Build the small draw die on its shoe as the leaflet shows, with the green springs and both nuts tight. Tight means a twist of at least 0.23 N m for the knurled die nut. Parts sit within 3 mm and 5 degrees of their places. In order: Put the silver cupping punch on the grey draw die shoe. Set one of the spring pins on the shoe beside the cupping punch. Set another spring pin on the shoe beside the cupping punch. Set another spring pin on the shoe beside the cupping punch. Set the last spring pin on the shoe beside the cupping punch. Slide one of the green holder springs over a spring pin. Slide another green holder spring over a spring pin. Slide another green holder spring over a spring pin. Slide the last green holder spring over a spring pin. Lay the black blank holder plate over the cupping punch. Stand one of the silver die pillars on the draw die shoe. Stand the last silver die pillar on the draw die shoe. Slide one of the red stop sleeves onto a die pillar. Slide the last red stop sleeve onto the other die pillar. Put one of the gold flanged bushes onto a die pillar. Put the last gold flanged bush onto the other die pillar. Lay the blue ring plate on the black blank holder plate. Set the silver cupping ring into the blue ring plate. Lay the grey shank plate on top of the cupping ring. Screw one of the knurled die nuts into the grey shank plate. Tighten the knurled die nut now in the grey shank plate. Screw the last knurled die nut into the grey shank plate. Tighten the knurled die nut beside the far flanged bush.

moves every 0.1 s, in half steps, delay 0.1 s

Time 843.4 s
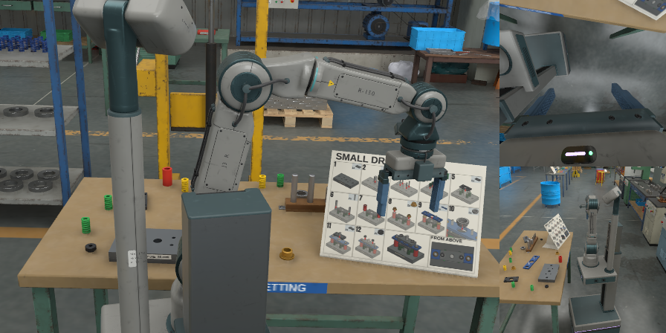C522 R581627508501600500597500524110e494560502

hold
R500496500
R500488500e500488500
R500474500e500474500
R500462500e500462500
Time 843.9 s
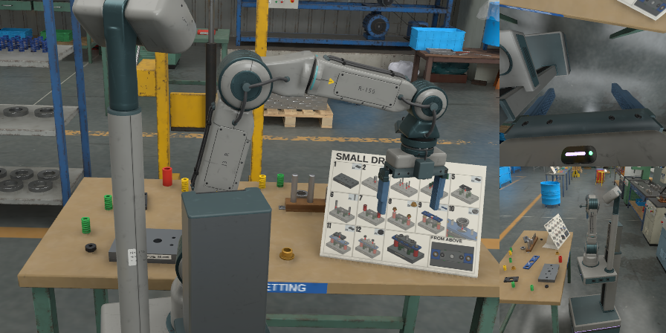C522 R581624508501600500597500524110e494557502

R500454500e500458500
R500448500e500456500
R500448500e500456500
R500454500e500456500
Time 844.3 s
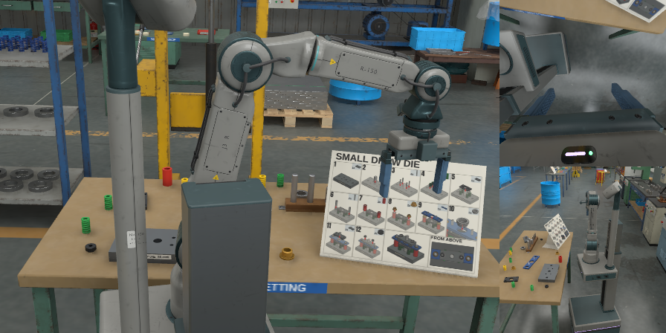C522 R581613508501600500597500524110e494548502

R500458500e500456500
R500458500e500456500
R500458500e500456500
R500458500e500456500
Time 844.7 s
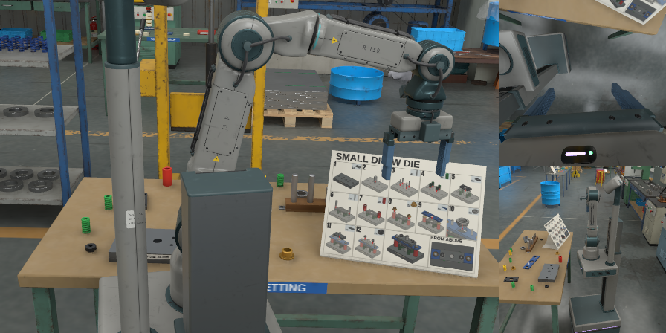C522 R581604508501600500597500524110e494539502

R500458500e500456500
R500456500e500456500
R500454500e500456500
R500456500e500456500
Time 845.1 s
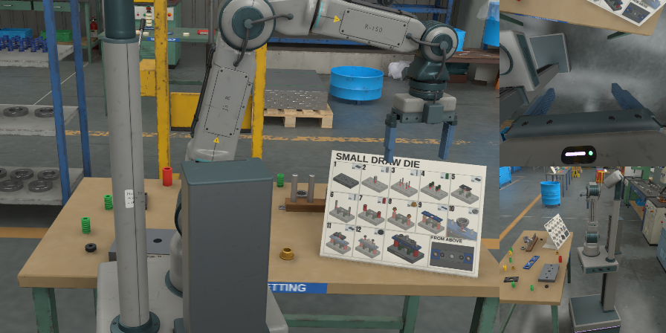C522 R581596508501600500597500524110e494532502

R500458500e500456500
R500458500e500456500
R500464500e500456500
R500476500e500464500
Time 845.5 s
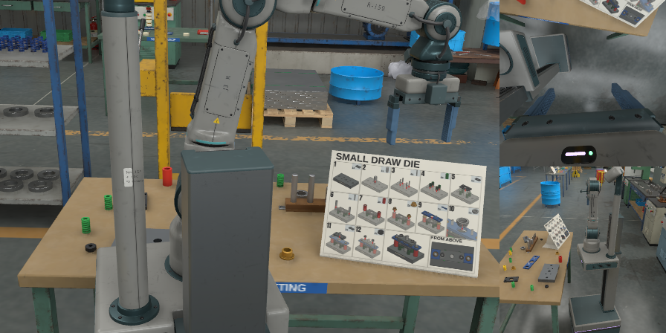C522 R581586508501600500597500524110e494520502

R500488500e500480500
hold
hold
hold
B500500498
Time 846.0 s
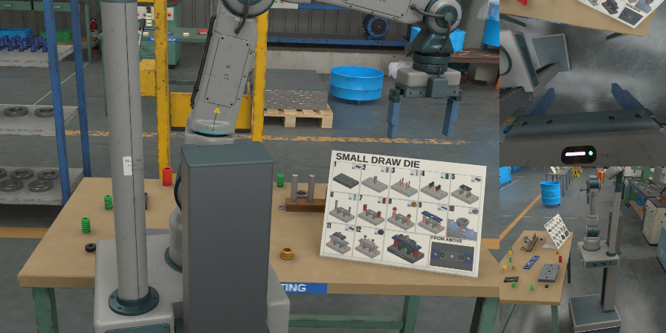C522 R581585508501600500597500524110e494518502

B500500494
B500500488
B500500481
B500500475
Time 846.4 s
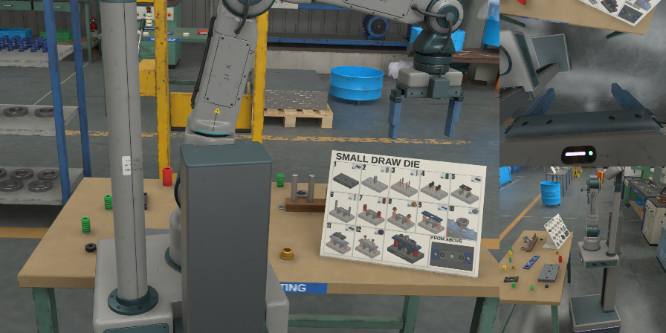C522 R582585505501600500598500521110e495518501

B500500470
B500500466
B500500461
B500500456
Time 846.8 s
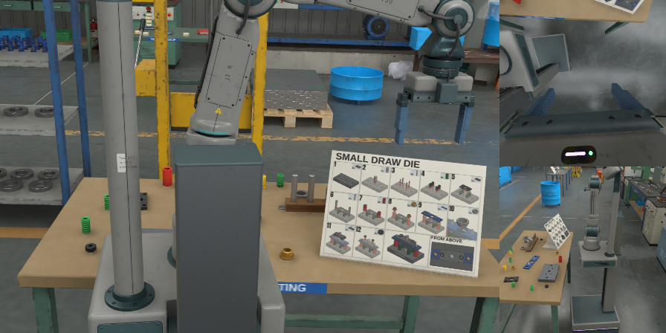C522 R583585495501600500599500512110e496518500

B500500451
B500500447
B500500443
R500500498 B500500439
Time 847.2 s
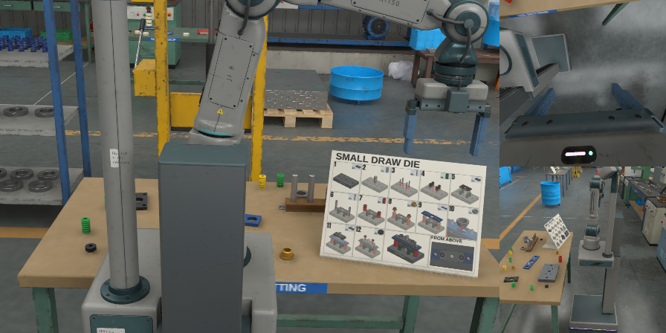C522 R583585479500600500600500496110e498518497

B500500434
B500500430
B500500427
B500500424
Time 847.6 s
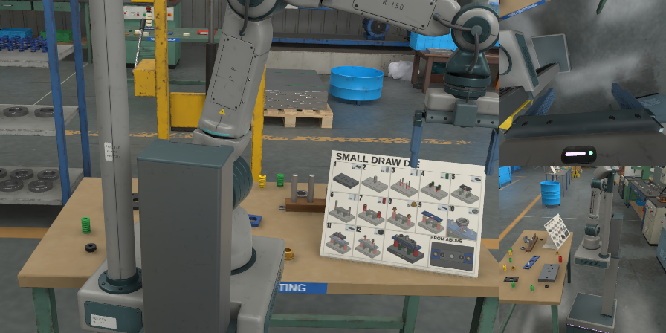C522 R580585458500600499597500476110e500518493

B500500421
B500500418
B500500416
B500500414
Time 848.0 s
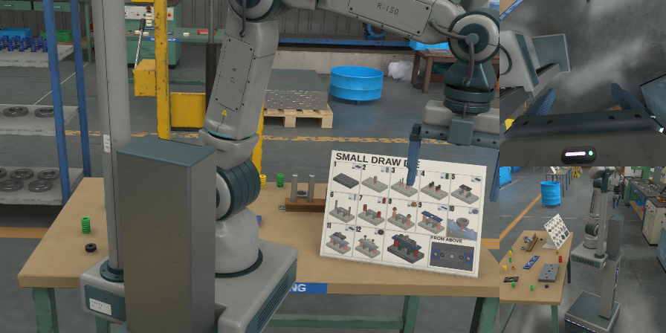C522 R572585439500600499590500457110e501518490

B500500412
B500500411
B500500410
B500500410
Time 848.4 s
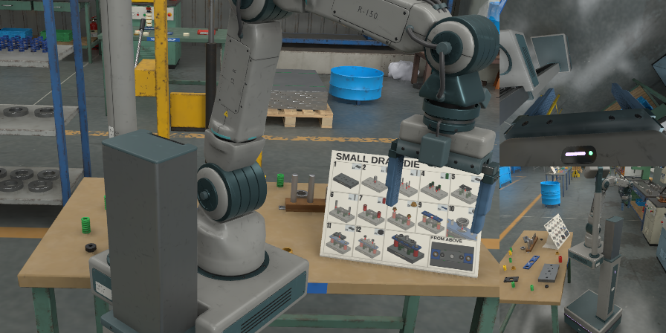C522 R555585414500600499574500433110e501518483

B500500410
B500500410
B500500410
B500500411
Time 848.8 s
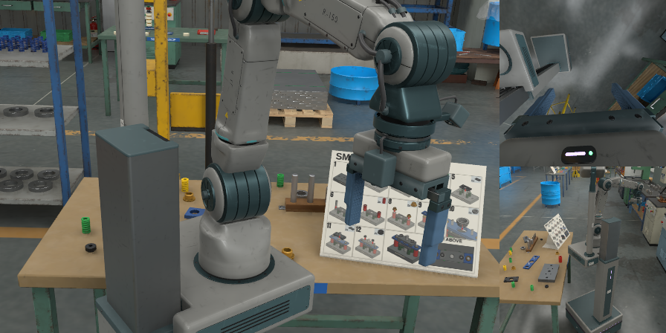C522 R533585397500600499554500416110e500518477

B500500413
B500500415
B500500416
B500500418
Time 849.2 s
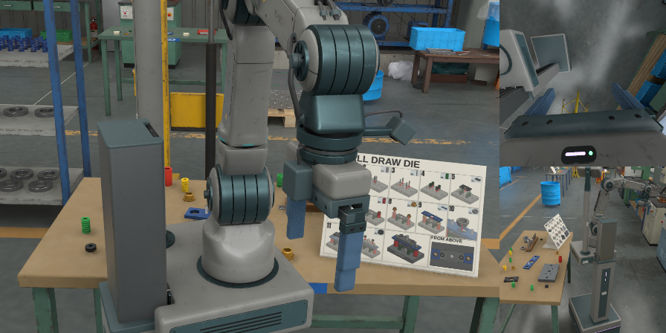C522 R513585388500600500535500406110e498518474

B500500421
B500500424
B500500428
B500500431
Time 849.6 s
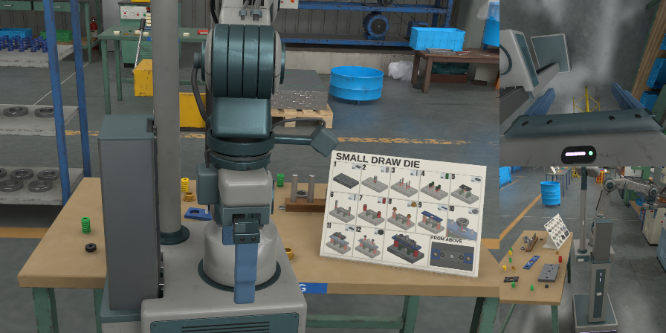C522 R487585383500600500510500400110e493518469

B500500435
B500500439
B500500444
B500500448
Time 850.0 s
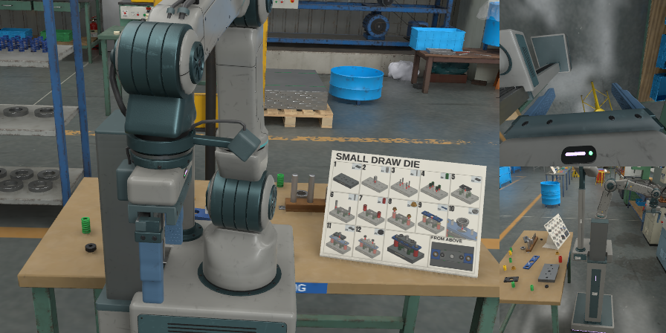C522 R470585383500600500494500400110e491518468

B500500453
B500500457
R502500500 B500500463
B500500468
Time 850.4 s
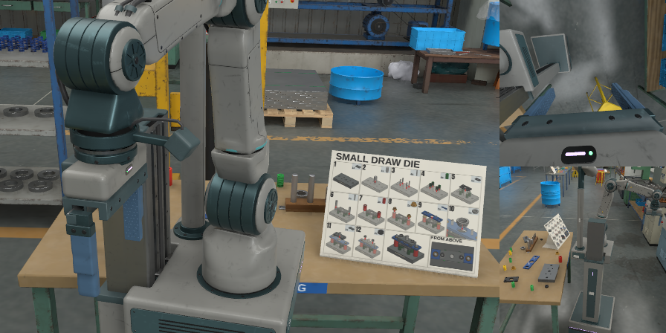C522 R455585385500600500479500402110e488518466

B500500473
B500500478
B500500484
R502500500 B500500490
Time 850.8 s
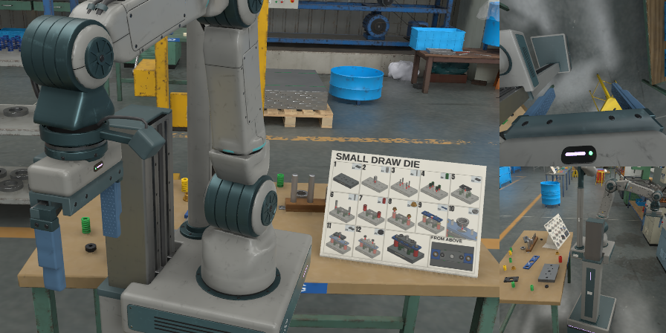C522 R449585387500600500473500404110e487518466

B500500495
B500500500
B502500507
B503500514
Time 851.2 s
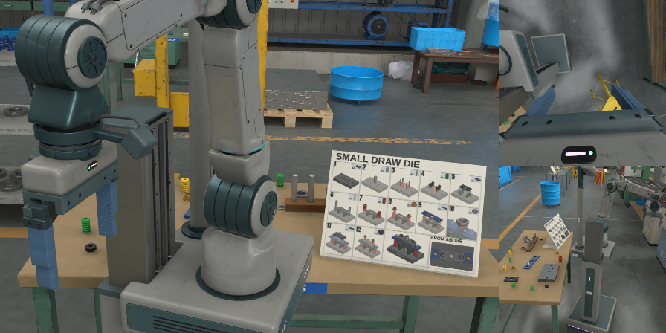C522 R448585387500600500472500404110e487518465

B505500522
B506500528
B507500535
R502500500 B508500540
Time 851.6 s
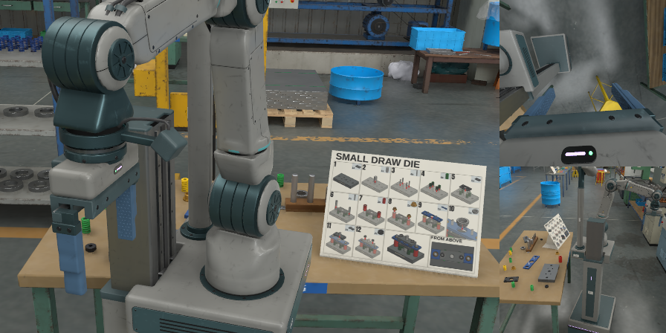C522 R457585385500600500478500402110e489518465

B510500546
B512501551
B513501556
B514501561
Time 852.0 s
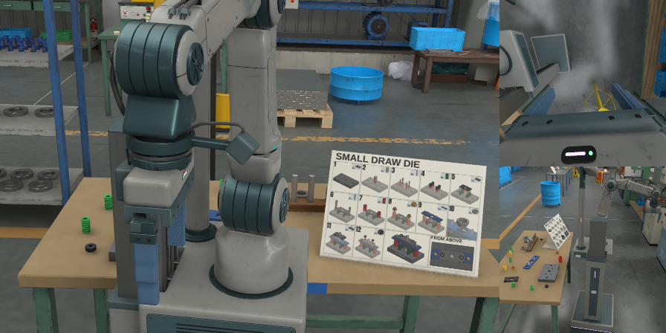C522 R475585382500600500492500400110e496518466

B514501565
B515501570
R502500500 B516501573
B518501577
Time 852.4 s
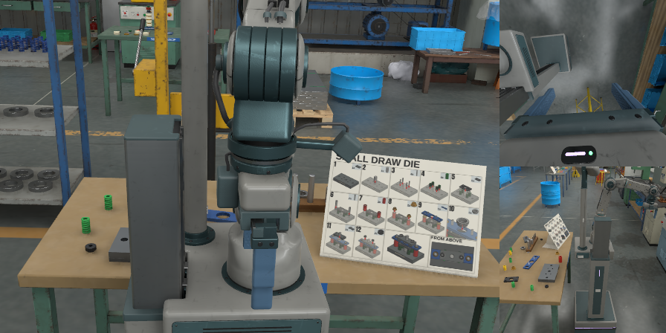C522 R505585382500600500514500401110e508518469

B518501580
B519502584
B519502586
B519502587
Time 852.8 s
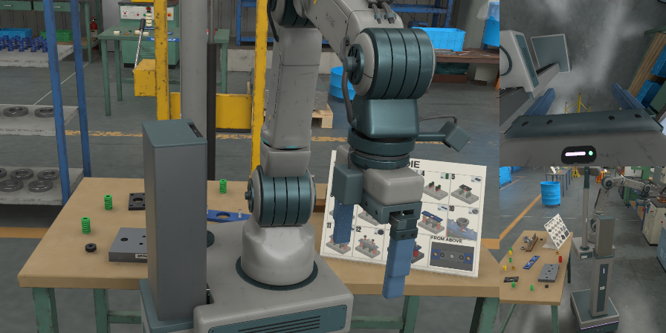C522 R533585388500600500534500406110e516518473

B519502586
B520502587
B520502587
B519502587
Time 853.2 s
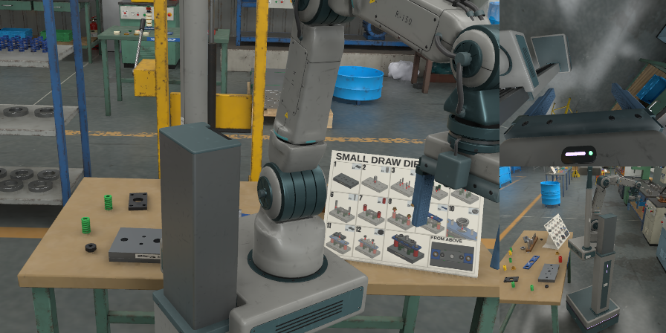C522 R569585406500600499560500420110e529518483

B519502586
B519502584
B519502582
B518502580
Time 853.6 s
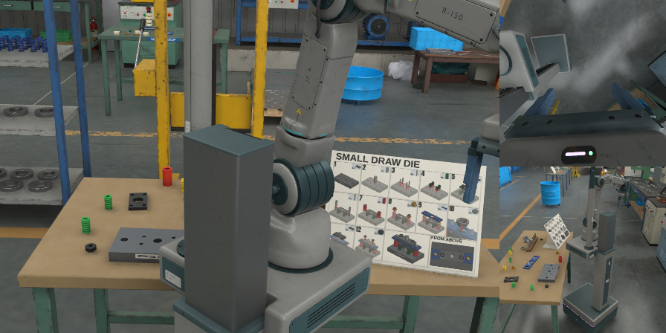C522 R591585426500600499576500435110e534518491

B517502577
B516502574
B516502570
B515502566
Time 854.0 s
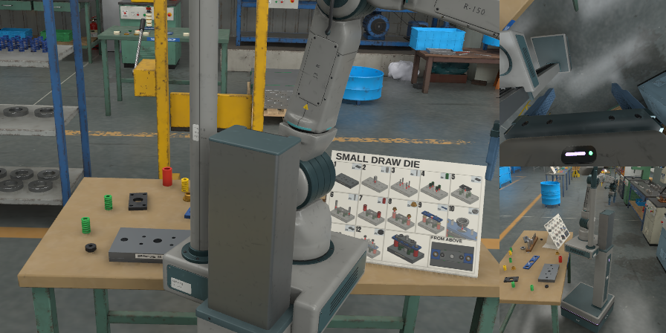C522 R610585455500600499590500456110e540518505

B514502561
B512502556
B511501551
B510501546
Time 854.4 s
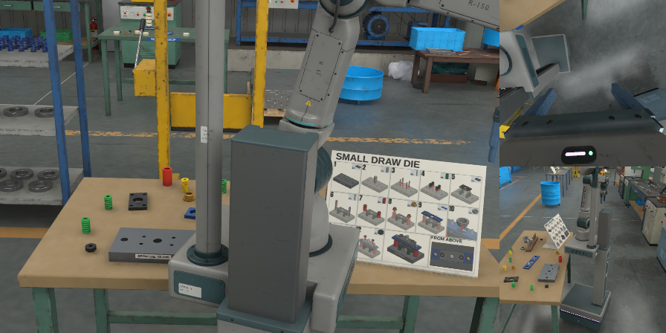C522 R619585476500600499596500472110e541518514

B509501541
B508501536
R498498498 B506501529
B505501523
